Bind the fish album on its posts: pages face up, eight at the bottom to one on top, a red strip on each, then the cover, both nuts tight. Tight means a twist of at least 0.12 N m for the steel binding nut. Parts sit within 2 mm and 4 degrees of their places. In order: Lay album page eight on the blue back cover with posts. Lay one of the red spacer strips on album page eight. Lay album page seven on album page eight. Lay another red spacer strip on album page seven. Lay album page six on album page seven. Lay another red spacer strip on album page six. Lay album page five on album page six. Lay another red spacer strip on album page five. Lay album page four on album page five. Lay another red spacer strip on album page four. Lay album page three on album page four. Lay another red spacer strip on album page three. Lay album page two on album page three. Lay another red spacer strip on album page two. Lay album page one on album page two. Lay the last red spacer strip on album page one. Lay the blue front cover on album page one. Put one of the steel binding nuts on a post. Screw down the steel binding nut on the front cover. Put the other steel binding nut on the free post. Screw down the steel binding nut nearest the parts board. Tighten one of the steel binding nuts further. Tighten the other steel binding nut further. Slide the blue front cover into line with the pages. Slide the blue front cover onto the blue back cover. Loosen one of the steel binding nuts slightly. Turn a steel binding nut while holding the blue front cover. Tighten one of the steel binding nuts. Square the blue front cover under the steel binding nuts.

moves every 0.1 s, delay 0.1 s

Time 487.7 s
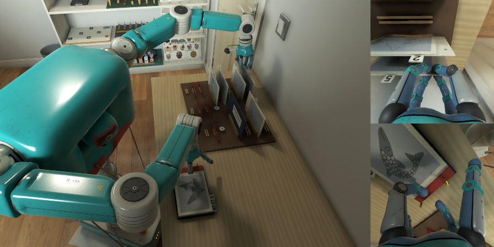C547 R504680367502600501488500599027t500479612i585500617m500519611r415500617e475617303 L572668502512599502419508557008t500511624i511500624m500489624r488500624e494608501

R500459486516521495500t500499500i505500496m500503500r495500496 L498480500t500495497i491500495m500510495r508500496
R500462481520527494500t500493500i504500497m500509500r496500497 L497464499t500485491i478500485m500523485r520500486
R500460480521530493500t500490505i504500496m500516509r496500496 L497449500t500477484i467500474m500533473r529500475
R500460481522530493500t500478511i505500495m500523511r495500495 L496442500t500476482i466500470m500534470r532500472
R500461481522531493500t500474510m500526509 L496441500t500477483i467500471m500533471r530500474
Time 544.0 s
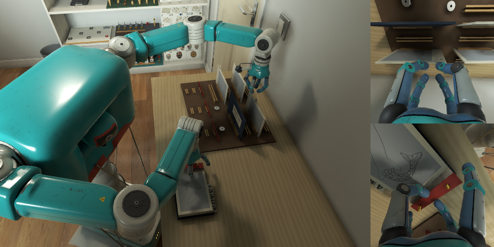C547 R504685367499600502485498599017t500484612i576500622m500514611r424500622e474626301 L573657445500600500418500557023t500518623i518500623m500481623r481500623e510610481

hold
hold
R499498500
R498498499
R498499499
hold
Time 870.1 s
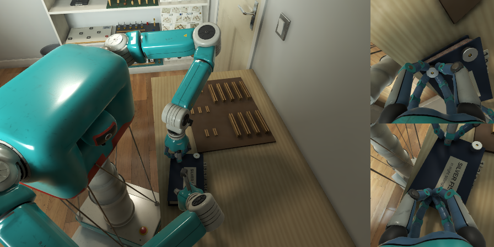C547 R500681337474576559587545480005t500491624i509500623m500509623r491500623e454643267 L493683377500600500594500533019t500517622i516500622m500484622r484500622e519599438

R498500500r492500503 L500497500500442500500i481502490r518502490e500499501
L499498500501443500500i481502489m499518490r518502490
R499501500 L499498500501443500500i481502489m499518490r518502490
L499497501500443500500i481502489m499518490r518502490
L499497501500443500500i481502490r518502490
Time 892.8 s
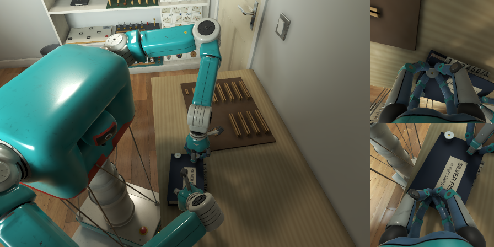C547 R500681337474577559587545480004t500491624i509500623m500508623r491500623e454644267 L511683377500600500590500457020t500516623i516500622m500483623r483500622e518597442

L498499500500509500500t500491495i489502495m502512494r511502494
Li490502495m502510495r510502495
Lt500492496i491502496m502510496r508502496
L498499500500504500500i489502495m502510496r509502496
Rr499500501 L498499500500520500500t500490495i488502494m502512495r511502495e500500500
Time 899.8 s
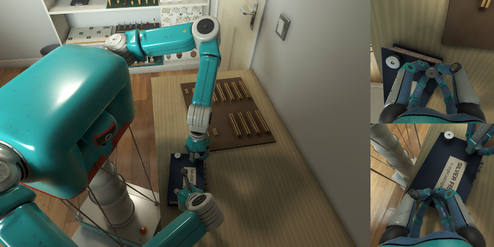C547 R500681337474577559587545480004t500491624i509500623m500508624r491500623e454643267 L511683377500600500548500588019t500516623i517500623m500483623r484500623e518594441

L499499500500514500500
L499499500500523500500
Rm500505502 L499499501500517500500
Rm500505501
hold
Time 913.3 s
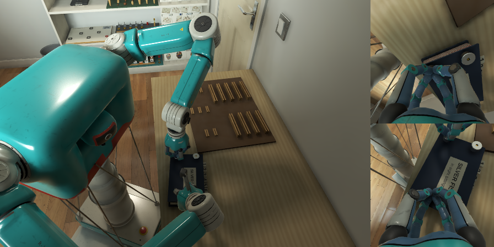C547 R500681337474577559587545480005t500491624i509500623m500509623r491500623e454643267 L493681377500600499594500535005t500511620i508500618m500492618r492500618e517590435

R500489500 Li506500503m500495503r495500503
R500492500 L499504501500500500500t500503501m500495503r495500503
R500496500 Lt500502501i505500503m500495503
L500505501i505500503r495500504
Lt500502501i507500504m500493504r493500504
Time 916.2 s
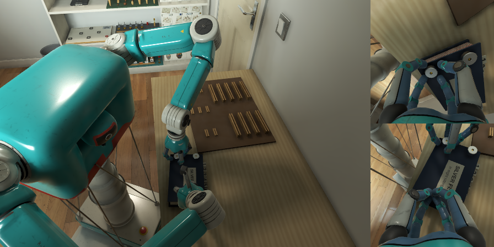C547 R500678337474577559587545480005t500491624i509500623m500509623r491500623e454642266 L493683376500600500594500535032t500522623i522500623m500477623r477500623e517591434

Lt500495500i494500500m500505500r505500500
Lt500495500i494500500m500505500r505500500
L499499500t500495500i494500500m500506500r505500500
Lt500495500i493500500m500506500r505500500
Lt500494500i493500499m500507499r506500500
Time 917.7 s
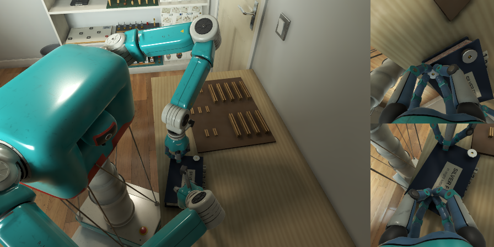C547 R500678338474577559587545480006t500491624i509500623m500509623r491500623e454642266 L493683377500600500599500515011t500511623i509500623m500487624r482500625e517591434

L499500499t500488494r524500488
L499496500i485500491e499494500
L499491500t500493496i488500493m500517491r522500489
L499489500t500497498i495500497m500508496r510500496
L499491500t500501500i501500500m500500499r501500500
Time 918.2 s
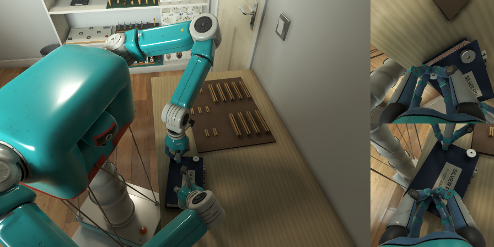C547 R500678337474576559587545480005t500491624i509500623m500509623r491500623e454642266 L493681376500600500599500515009t500508622i506500622m500486625r479500626e516589434

Lt500502500i503500500m500499500r500500499
Lt500503500i504500500m500498500r499500499
Lt500505500i507500500m500495500r495500499
Lt500514501i516500501m500488499r491500498
Lt500513501m500490499r495500498
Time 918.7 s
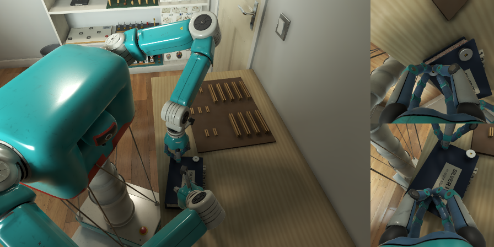C547 R500678337474577559587545480005t500491624i509500623m500509623r491500623e454642266 L493680376500600500599500515017t500513622i511500621m500482624r477500625e516588434

Lt500510501i511500501r498500498
Li506500501m500497500
R496499500500503500500 L499497500r501500500
R490499500500509500500 L499495500
R483498499499517500500 L499494500
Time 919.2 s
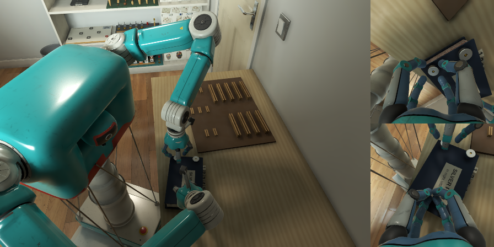C547 R499678337476577560586545477005t500491624i509500623m500509623r491500623e454642266 L493679376500600500599500515038t500525623i525500623m500474623r474500623e516588434

R476498499499526500500 L499496498
R471498499500531499500 L499498496t500499500i498500500m500503499r503500499
R468499499501532499500 L498499495t500495498i492500497m500509497r509500497
R468498500501531500500 L498499496t500499499i498500499m500503499r503500499
R470498500500531501500 Lt500495499i493500498m500507498r508500498
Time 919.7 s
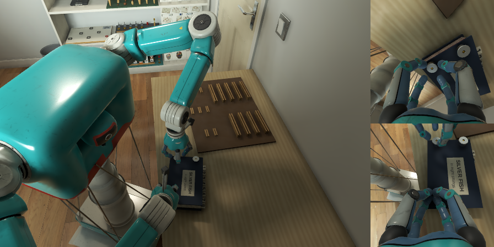C547 R486678337509577563563544436005t500491624i509500623m500509623r491500623e436645251 L492678374500600500599500515031t500523622i521500622m500479622r478500622e516588433

R475500500501527501500 Lt500501501i500500501m500500501r500500501
R483506501501518500500 Lt500496499i494500498m500506498r506500498
R491513501500509500500 Lt500502501i504500502m500496502r495500502
R496519501
R500518500500501500500 Lr495500502
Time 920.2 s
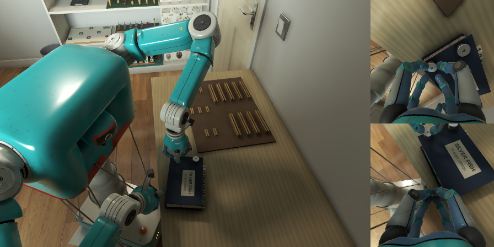C547 R476683337530577557538545419005t500491624i509500623m500509623r491500623e423650246 L492678374500600500599500515027t500521622i519500622m500481622r481500622e516588433

R503510500
R505502500
R508499500
R508498500
R506498500
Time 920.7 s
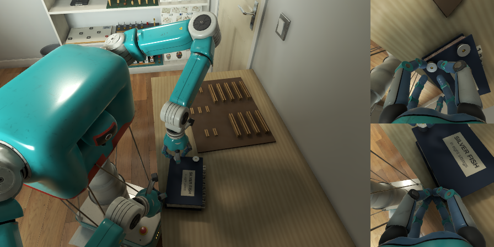C547 R479687337530577557537545419005t500491624i509500623m500509623r491500623e422652247 L492678374500600500599500515032t500523623i523500623m500477623r477500623e516588433

R503498500
hold
hold
hold
L500502501
L500507501
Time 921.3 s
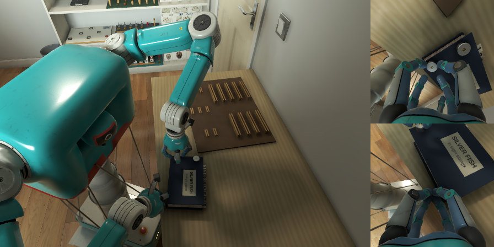C547 R481687336530577557537545419006t500491624i509500623m500509623r491500623e423652248 L492678374500600500599500515032t500523623i523500623m500477623r477500623e516588433

L500509501
L501508501500501500500t500496500i495500500m500505500r504500500
L500503500500508500500r505500500
L499500500500515500500t500495500i494500500m500506500r505500500
R500498500 L499498500500518500500t500496501i494500500m500506500r506500500
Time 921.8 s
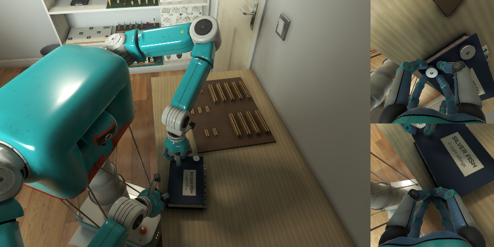C547 R481687337530577557537545419006t500491624i509500623m500509623r491500623e423652248 L493683374500600500600500510027t500520623i520500623m500480624r480500623e517591432

L500499501500518500500t500496501i494500500m500506500r506500500
L500499500500518500500t500495500i499500500m500501500r506500500e499497498
L499500500500517500500t500493499i500500499m500501499r507500499
L499499500500511500500t500495498i492500497m500508497r507500497
Lt500491495i483500493m500518493r514500493
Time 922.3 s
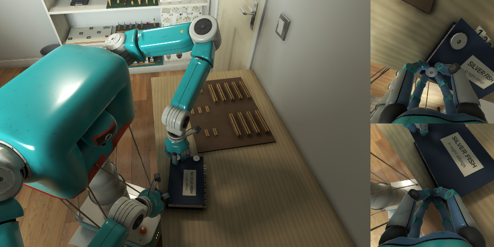C547 R481687336530577557537545419006t500491624i509500623m500509623r491500623e423652248 L493682374500600500597500476020t500515624i518500624m500482624r485500624e516590432

Lt500486492i476500488m500524488r520500488
Li479500488m500521488
R500499500 L500499500500500500500i479500488m500520488r519500489
hold
Li482500490m500517490r516500490
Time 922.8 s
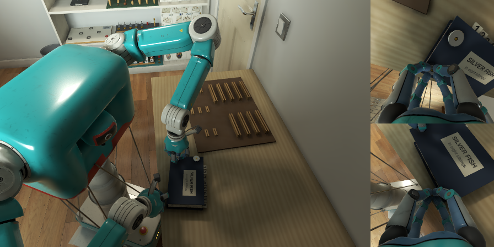C547 R481687336530577557537545419005t500491624i509500623m500509623r491500623e423652248 L493681374500600500596500473006t500509621i512500622m500489622r490500622e516589432

Lr511500493
hold
hold
L500496501r513500492
L500494502r513500492
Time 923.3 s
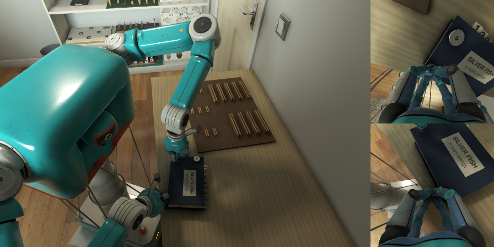C547 R481687337530577557537545419006t500491624i509500623m500510623r491500623e423652248 L493681374500600499596500473000t500508620i504500619m500494620r493500620e516589432

L500493501t500500499i497500497m500505496r504500497
Lt500511502i511500502m500491501r489500502
Lt500518503i522500504m500480503r478500504
Lt500517503i521500504m500481503r479500504
hold
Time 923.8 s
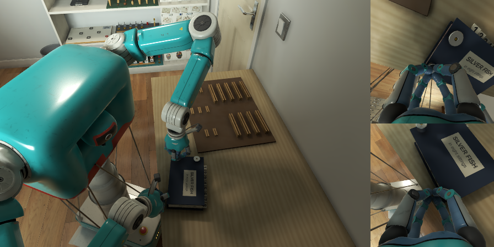C547 R481687336530577557537545419005t500491624i509500623m500509623r491500623e423652248 L493679375500600500596500473016t500516622i512500620m500487621r488500620e516589433

Li507500501r493500501
hold
hold
hold
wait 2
L500502500t500498500i498500500m500501500r502500500
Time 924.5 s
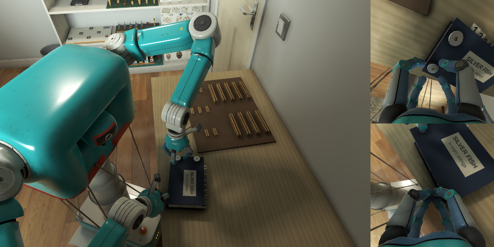C547 R481687336530577557537545419005t500491624i509500623m500509623r491500623e423652248 L493679375500600500596500473040t500526623i526500623m500473623r473500623e516589433

L500505499501500500500t500494498i492500498m500508498r508500498
L500507499t500498500i498500500m500501500r502500500
L500506499t500494498i492500497m500508497r508500497
L499503500t500501501i502500501m500499501r498500501
Li502500501r498500501
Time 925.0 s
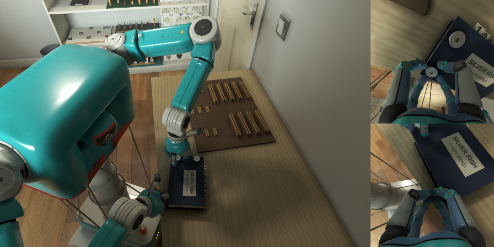C547 R481687337530577557537545419005t500491624i509500623m500509623r491500623e423652248 L493683374500600500596500473029t500521622i520500621m500479621r479500621e517591432

hold
hold
L499498500500512500500t500495500i496500500m500504500r504500500
L500498500500525500500
L500499500500529500500t500495500m500504500e500498500
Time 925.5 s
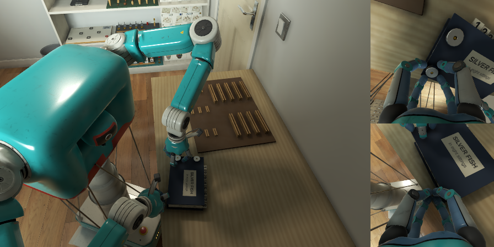C547 R481687336530577557537545419005t500491624i509500623m500509623r491500623e423652248 L493683374500600501592500461030t500521623i522500623m500478623r478500623e517591432

L499499500500528500500t500495500i496500500m500504500r504500500
L499498500500528500500t500495500i496500500m500504500r504500500
L499498500500527500500t500495500i496500500m500504500r504500500
L500499501500517500500t500499500i501500500m500501500r505500500
Lt500496498i495500498m500505498r505500498
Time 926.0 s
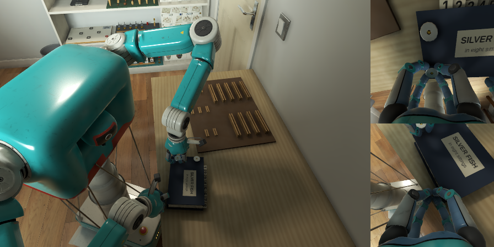C547 R481687337530577557537545419005t500491624i509500623m500509623r491500623e423652248 L493683374500600501560500420020t500515624i518500623m500482623r483500623e517591431

Lt500491495i487500494m500513494r512500494
Lt500489495i485500493m500515493r514500493
Lt500493497i491500496m500509496r508500496
Lt500500499i499500500m500502500r502500500
L499503501t500506501i506500501m500495501r495500501
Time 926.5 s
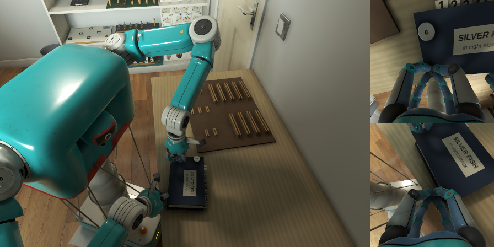C547 R481687337531577557537545419006t500491624i509500623m500509623r491500623e423652248 L493681374501600500559500419012t500511621i514500621m500486622r486500621e517591432

Lt500514502i513500502m500487502r488500502
Lt500517502i520500502m500481502r482500502
Lt500515500i519500501m500481501r482500501
Lt500506500i507500501m500494500r492500500
Lt500501500i499500500m500501500r499500500
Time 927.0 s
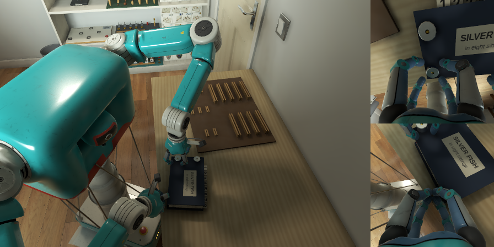C547 R481687337530577557537545419006t500491624i509500623m500509623r491500623e423652248 L493683374500600501559501419048t500529623i532500623m500468623r470500623e517592432

Lt500498500i495500500m500504500r503500500
Lt500498500m500503500
Lm500502500r502500500
hold
L500497500
L500493500
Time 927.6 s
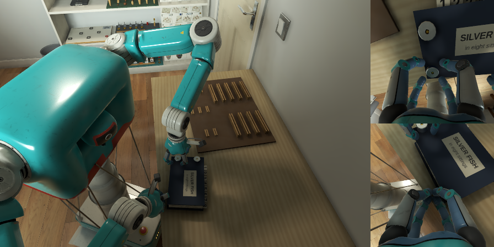C547 R481687337530577557537545419006t500491624i509500623m500509623r491500623e423652248 L493683374500600501559500419043t500528623i528500623m500472623r472500623e517592432

L499488500
L499489500
L499493500
L499496501
L500497501
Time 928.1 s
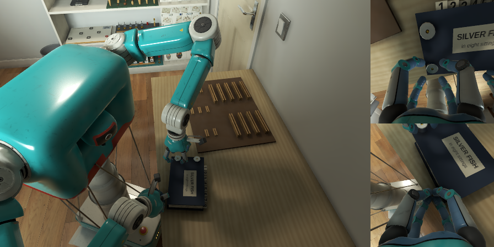C547 R481687336530577557537545419006t500491624i509500623m500509623r491500623e423652248 L493679374500600501559500419042t500528623i528500623m500472623r472500623e516590433

hold
hold
R495498500 L499498500500489500500t500496500i496500500m500504500r504500500e499496499
R492497501 L499498500500476500500t500497499i496500499m500504499r504500499
R494491501 L499498500500463500500t500493498i491500497m500510497r510500497
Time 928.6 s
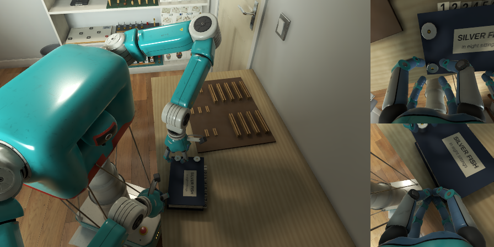C547 R480687337530577557537545419006t500491624i509500623m500509623r491500623e423652248 L493679374500600501564500423041t500527623i527500623m500473623r473500623e516589433

R497484500 L499499500500453499500t500499500i498500500m500502500r502500500
R499479500 L499499500500448499500t500496499i494500498m500506498r506500498e499496498
R501477500 L499498500500448500500t500501501i501500501m500500501r499500501
R510484499 L499498500500447500500t500501501i502500501m500497501r498500501
R520493498 L500499501500447500500m500496502e498496498
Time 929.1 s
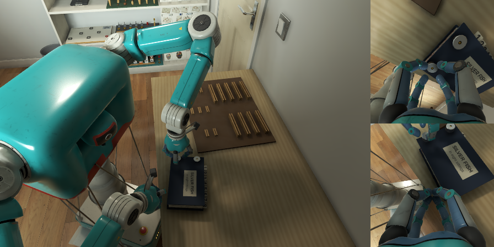C547 R479679337531577557537545419006t500491624i509500623m500509623r491500623e424649246 L493679374500600501600500499028t500522622i520500621m500480621r480500621e516588432

R527498497 L500499500500451499500
R531499496 L499500500500456499500i501500501
R532499497 L499504500500471500500
R531499497 L499507500500487500500
R524499498 L499506500500496500500
